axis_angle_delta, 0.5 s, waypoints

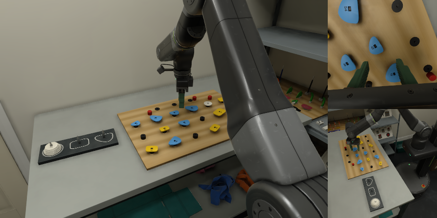R 679 -107 74, 0 0 -100, 92 -40 0, 54. Base. Camera -32 250 519, 80 -31 -52, -37 -93 -2

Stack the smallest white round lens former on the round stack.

position: 1.0 -13.4 -1.1; rotation: -0.03 -0.03 -1.00 4.2
base: 0.0 0.0 0.0
